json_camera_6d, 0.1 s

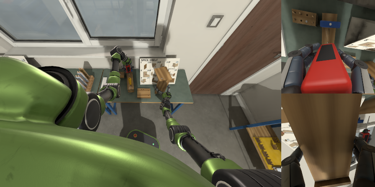R 219 -77 976, -33 -84 43, -94 29 -16, 116, tips 0 -69 146, 12 64 148, -12 64 147. L -128 -250 966, -1 39 92, 100 -7 4, 35, tips 0 26 144, 12 -28 147, -12 -25 146. Base. Camera 955, 0 -47 -88
{"right": {"position": [0.219, -0.077, 0.976], "rotation": [-0.010, 0.458, 0.889, -0.944, 0.288, -0.159], "gripper": 0.116, "thumb": [0.000, -0.069, 0.146], "index": [0.012, 0.064, 0.148], "middle": [-0.012, 0.064, 0.147]}, "left": {"position": [-0.128, -0.250, 0.966], "rotation": [-0.084, -0.916, 0.392, 0.996, -0.075, 0.040], "gripper": 0.035, "thumb": [0.000, 0.026, 0.144], "index": [0.012, -0.028, 0.147], "middle": [-0.012, -0.025, 0.146]}, "base": [0.000, 0.000, 0.000]}

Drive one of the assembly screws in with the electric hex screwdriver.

{"right": {"position": [0.218, -0.077, 0.976], "rotation": [-0.007, 0.457, 0.889, -0.944, 0.290, -0.157], "gripper": 0.101, "thumb": [0.000, -0.026, 0.150], "index": [0.012, 0.024, 0.149], "middle": [-0.012, 0.023, 0.149]}, "left": {"position": [-0.127, -0.245, 0.962], "rotation": [-0.085, -0.915, 0.393, 0.996, -0.077, 0.036], "gripper": 0.020, "thumb": [0.000, -0.013, 0.124], "index": [0.012, 0.006, 0.133], "middle": [-0.012, 0.006, 0.134]}, "base": [0.000, 0.000, 0.000]}
